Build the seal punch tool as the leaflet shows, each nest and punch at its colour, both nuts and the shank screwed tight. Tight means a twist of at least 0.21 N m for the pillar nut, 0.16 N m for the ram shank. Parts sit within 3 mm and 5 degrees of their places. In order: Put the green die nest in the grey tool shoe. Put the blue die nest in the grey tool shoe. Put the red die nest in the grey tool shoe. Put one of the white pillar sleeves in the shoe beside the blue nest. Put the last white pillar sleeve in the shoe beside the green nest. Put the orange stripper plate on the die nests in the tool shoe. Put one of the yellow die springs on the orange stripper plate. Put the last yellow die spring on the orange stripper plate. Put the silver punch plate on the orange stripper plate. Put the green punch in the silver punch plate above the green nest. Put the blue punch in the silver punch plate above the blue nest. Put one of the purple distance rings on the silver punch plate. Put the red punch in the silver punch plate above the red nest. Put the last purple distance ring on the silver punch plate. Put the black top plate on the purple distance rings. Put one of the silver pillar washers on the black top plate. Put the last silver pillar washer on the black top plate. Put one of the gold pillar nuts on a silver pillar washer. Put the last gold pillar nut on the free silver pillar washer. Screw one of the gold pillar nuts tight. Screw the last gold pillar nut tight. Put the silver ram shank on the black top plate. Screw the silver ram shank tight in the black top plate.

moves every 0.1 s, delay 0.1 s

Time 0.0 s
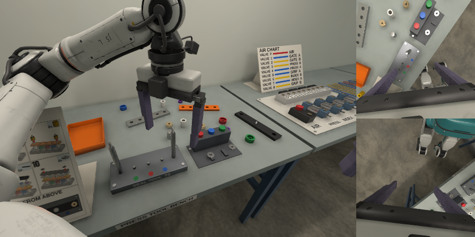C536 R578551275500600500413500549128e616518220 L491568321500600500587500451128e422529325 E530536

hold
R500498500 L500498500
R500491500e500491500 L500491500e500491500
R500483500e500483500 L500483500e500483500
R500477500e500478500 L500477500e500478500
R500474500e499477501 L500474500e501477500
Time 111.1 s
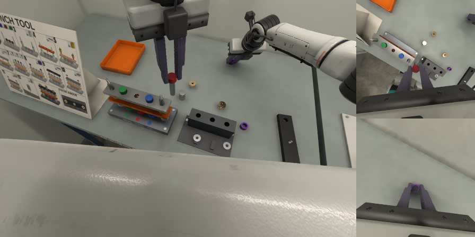C562 R562625395497587550600500505027e585548292 L490569315500600500593500537024e418504302 E505562

L450504510
L451517510e459513485
L456523509e465514485
L471521506e477513490
L486516503e490509496
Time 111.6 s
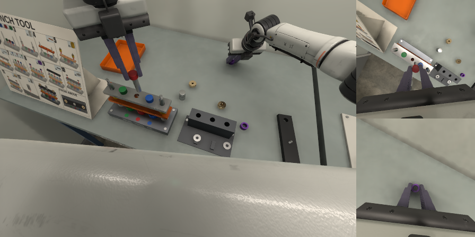C562 R562625395498587550600500505027e586548292 L465575320501600500593499537024e395510294 E505562

L495509502e497504499
L498504501
hold
L500500500
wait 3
L500502500
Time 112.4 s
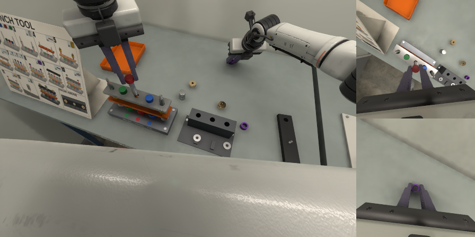C562 R562625395498587550600500505027e586548292 L462578320500600500593500537024e392512293 E505562

L500504501499500500500
L499505501
L500505500
L500506500
L500507500
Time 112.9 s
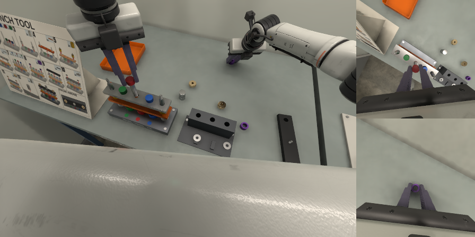C562 R562625395498587550600500505027e586548292 L462581321500600499593500537024e392513293 E505562

hold
hold
hold
hold
L500508500
L500518500
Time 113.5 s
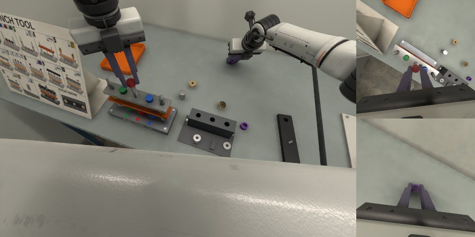C562 R562625395498587550600500505027e586548292 L462583321500600500593500537024e392514293 E505562

L500527500
L500529500501500500500
L500522499
L500513500
L500505500
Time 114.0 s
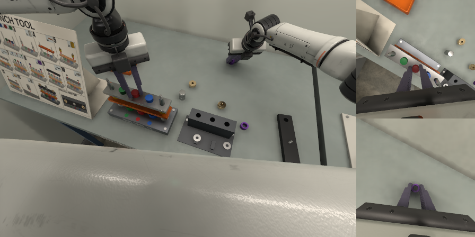C562 R562625395498587550600500505027e586548292 L462596321500600500593500537024e392520294 E505562

hold
hold
R500491500 L500501500500500500515
R499480498
R493468493
R485461485
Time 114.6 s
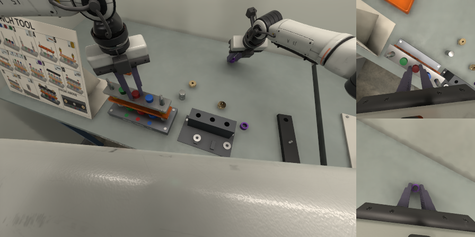C562 R562621395498587550600500505027e587545292 L462596321500600500593500537024e392520295 E505562

R476465476500496500500
R469474468500492500500
R465481464499491500500e515484492
R463484462499492500500 L500498500
R462485461499493500500 L499491500
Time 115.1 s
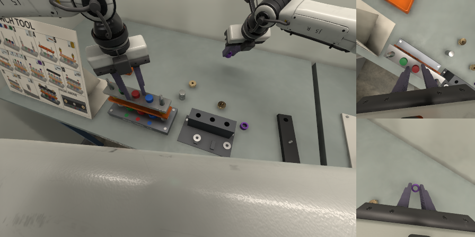C562 R548604381493586550599499514027e597535288 L462597321500600500593500537039e392521295 E505562

R463486462499493500500 L494483501
R462486462499492501500 L480476502e484489486
R462486462499492500500 L464474502e473490476
R462485461499493500500 L453478503e469497471
R461484461499493500500 L448483504e469503469
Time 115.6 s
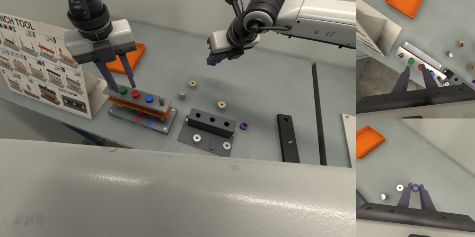C562 R528596360486586549596499528027e599530287 L453587321500600501593500537039e385517288 E505562

R462485462499493500500 L447488504e472505469
R463486462500493500500 L447492504e474507469
R462486462500493500500 L446497504e478509470
R462485462499492500500 L446501504e481510471
R463485462499492500500 L446507504e484511473
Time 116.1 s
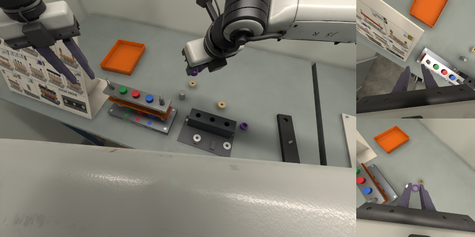C562 R507588339480586547592499540027e593525291 L424581323501600500593499537039e370520271 E505562

R464486463500493501500 L447511505e487511476
R464487463500492501500 L449514504e489510478
R465489465499492500500 L452515504
R475495474499495500500 L463512503
R486503485 L476508502
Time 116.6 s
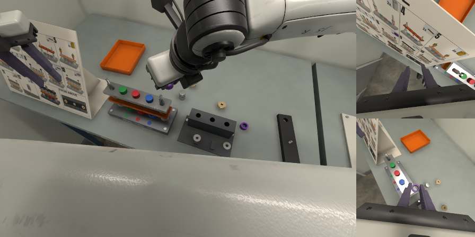C562 R487580318473586543585500553027e580520295 L396587325500600500593500537039e364526258 E505562

R494504494 L489504501
R498502498 L497501501
hold
hold
hold
R500505500
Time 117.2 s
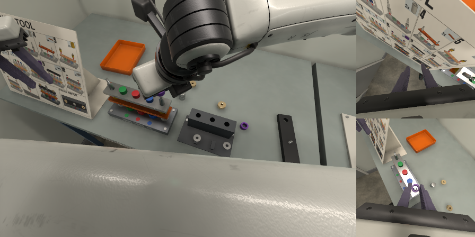C562 R483581314473587542584500554027e576520297 L389589326500600500593500537039e363527256 E505562

R500510500
R500514500
R500517500
R500522500e497508502
R500524500
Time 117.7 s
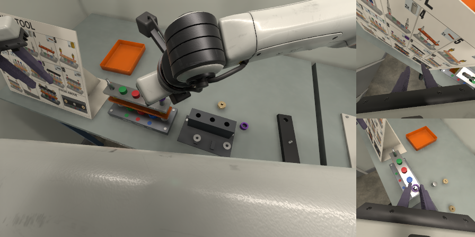C562 R483588314473587542584500554027e576523297 L389589326500600500593500537039e363527256 E505562

R500519500
R500512499
hold
R500501500
R500500500500500499500
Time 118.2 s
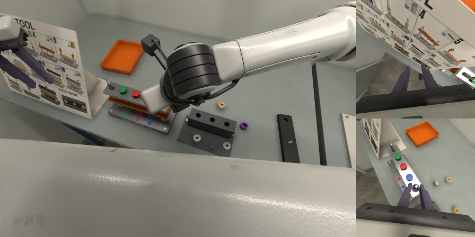C562 R483596314473587542584500554027e575527298 L389589326500600500593500537039e363527256 E505562

hold
hold
R500500500500500500515
hold
hold
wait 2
